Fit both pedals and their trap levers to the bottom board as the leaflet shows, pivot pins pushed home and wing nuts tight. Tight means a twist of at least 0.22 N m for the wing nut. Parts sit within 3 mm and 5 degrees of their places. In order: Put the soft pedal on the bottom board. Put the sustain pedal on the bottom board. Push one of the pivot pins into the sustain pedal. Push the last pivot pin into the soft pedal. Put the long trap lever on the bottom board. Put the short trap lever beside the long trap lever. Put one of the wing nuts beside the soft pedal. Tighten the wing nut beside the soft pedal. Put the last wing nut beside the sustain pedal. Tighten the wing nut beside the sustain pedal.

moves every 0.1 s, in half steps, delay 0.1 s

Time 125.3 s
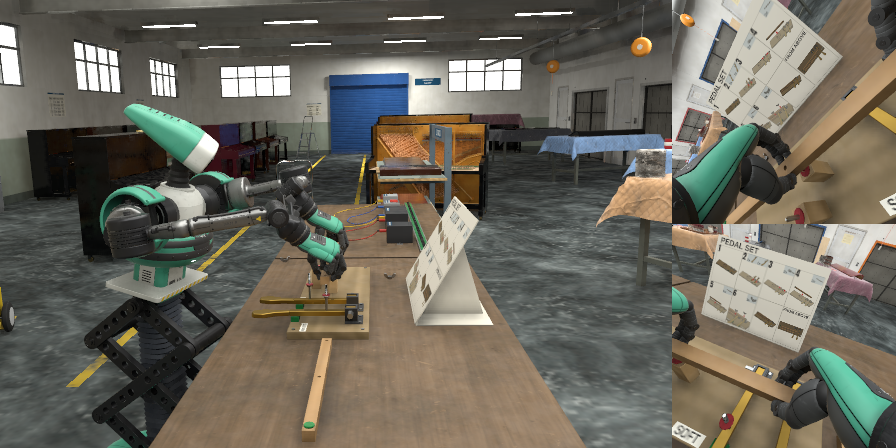C510 R493596619503592539600498496016t515528625i524559626m506559625r490543555l478542551e384562586 L495595670503596528400502506016t516469624i524438625m508438626r490457556l478458551e467551744

hold
hold
R500496503 L499492498
R500490503 L499488498
R498488501 L499486498
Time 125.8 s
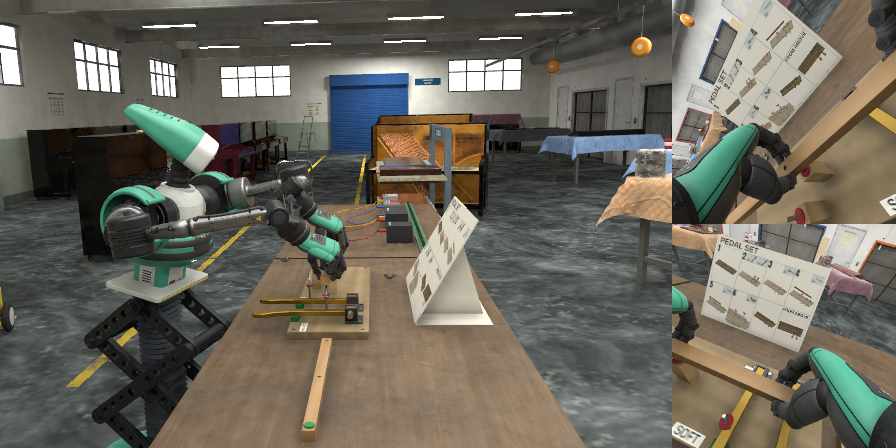C510 R493596619503592539600498496016t515528625i524559626m506559625r490543555l478542551e384562586 L495595670503596528400501506016t516469624i524438625m508438626r490457556l478458551e467551743

R498490501501498502500 L497488500501500502500
L498492501
R501500502503500500500 L500496500504500502500
R501502502503500500500
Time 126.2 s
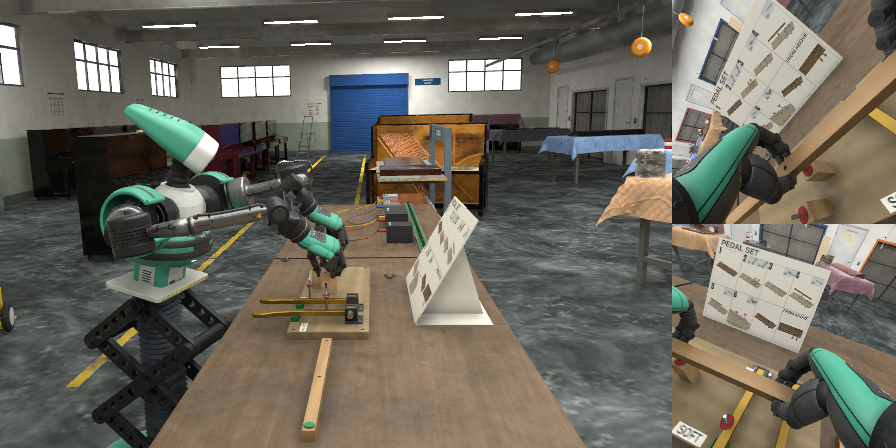C510 R493594619503592540600499496016t515528625i524559626m506559625r490543555l478542551e384562586 L495593670502596528400501506016t516469624i524438625m508438626r490457556l478458551e467550743

hold
hold
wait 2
R498500501 L502500499499500498500
R498504501 L500504497i497514495m497518492
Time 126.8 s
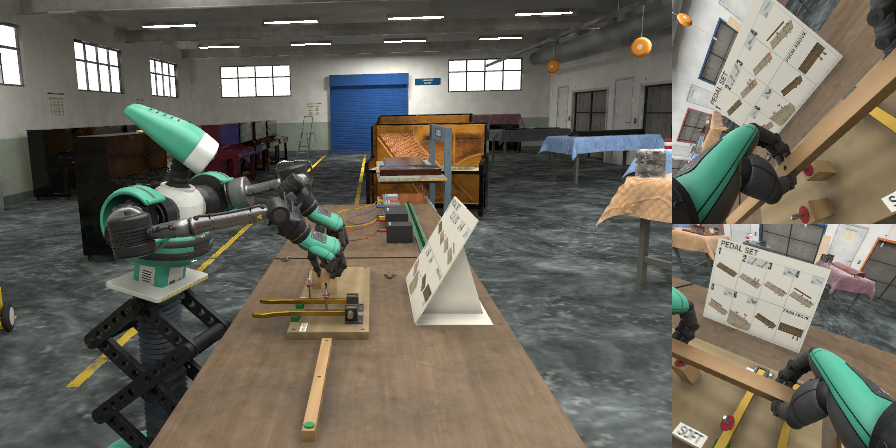C510 R494595619502591541600499496016t515528625i524559626m506559625r490543555l478542551e384562586 L495593670502595530400500506016t516469624i524438625m508438625r490457556l478458551e467550743

R498506501i497484494m500492497 L499508498
R498510501 L497508500
R498512501 L498508501t506468486m500516492
R498512501 L500510500
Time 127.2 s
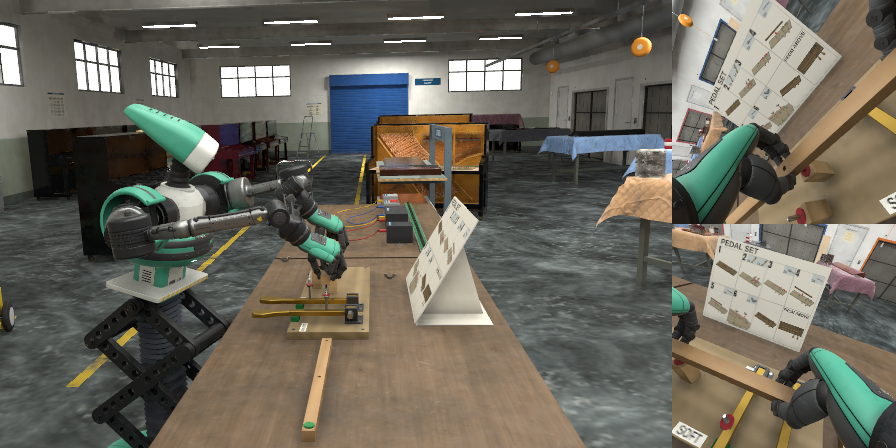C510 R493596619502591541600499496016t515528625i523559626m506560625r490543555l478542551e384562586 L495595670503596529400501507016t515469624i523438625m504438626r490457556l478458551e467551743

R498512501 L500510500
R498512501 L500510500
R497512500 L498510501
R497510500 L498510501
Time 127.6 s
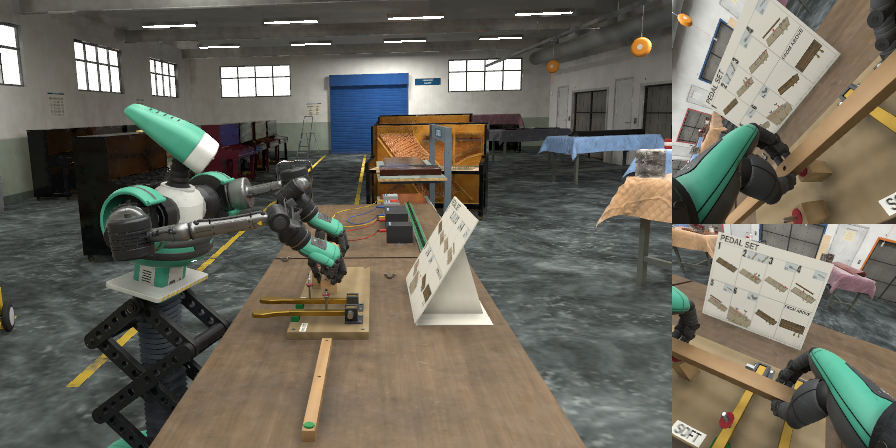C510 R493599619502591541600499496016t515528625i523560626m506560625r490543555l478542551e384563586 L495597670502596529400501507016t515469624i523438625m505438626r490457556l478458551e467552743

R498510501 L498508501
R498512501 L500510500
R497512500 L499510498
R499512498 L497510500
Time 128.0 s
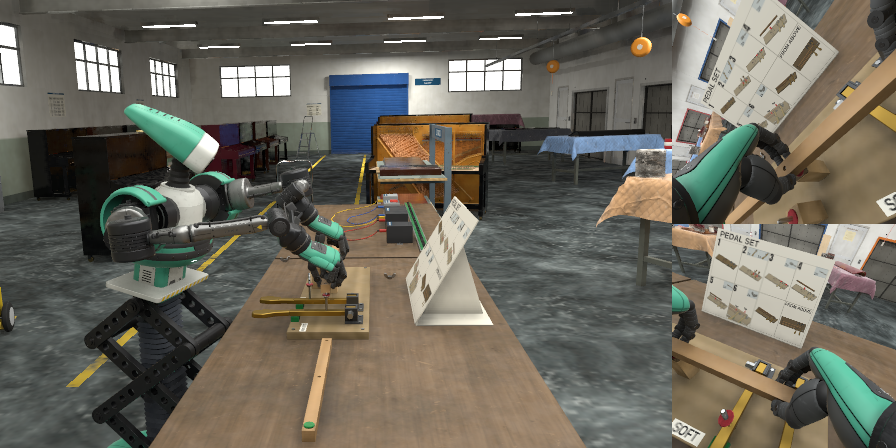C510 R493602619502591541600499496016t515528625i523560626m506560625r490543555l478542551e384564586 L495600670502596529400501507016t515469624i523438625m505438626r490457556l478458551e467553743

R500510500 L498508501
R500506500 L498506501
hold
L499500498
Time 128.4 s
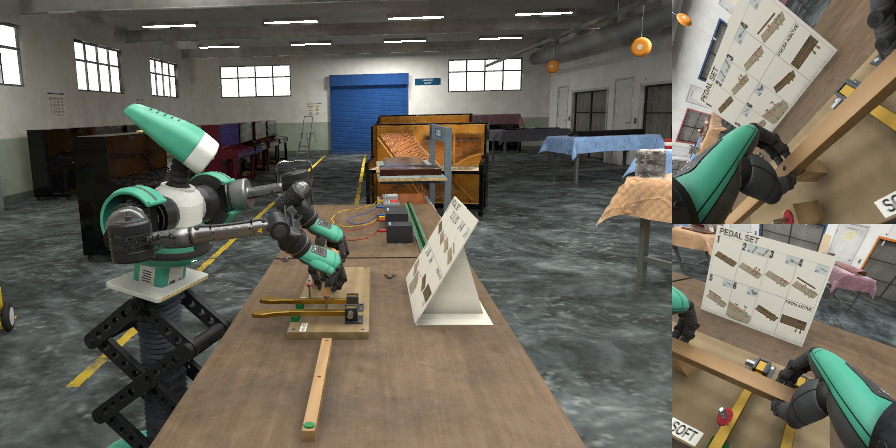C510 R493603619502591541600499496016t515528625i523560626m506560625r490543555l478542551e384565586 L495601670503596529400501507016t515469624i523438625m505438626r490457556l478458551e468554743

Rt503524492i498483493
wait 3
R498498501498502501500t502515496i498490496m499495498 L498500501500500500500t503480493i499509497m500510496
Rt500503500i499498500m500499500 L500500500500502500500t500497499i500502499m500502499
Rt500499500i500501500m500501500 Lt500501500i500499500m500499500
